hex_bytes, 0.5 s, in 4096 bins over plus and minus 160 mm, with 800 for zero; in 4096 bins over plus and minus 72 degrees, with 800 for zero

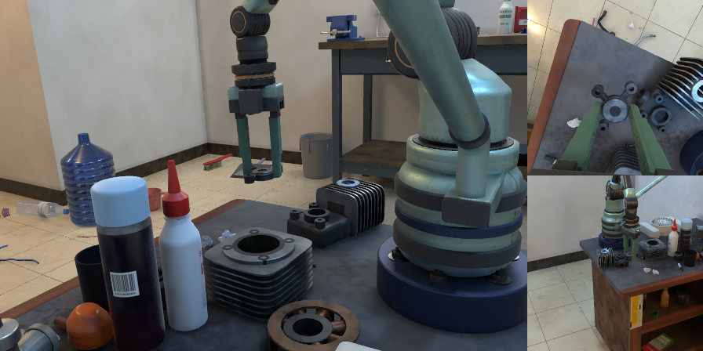R -13 213 743, 3 100 -3, 96 -4 -27, 39. Camera 314, -1 29 96, 100 5 0

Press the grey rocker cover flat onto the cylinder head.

6B3B3169C7C87AE41E989
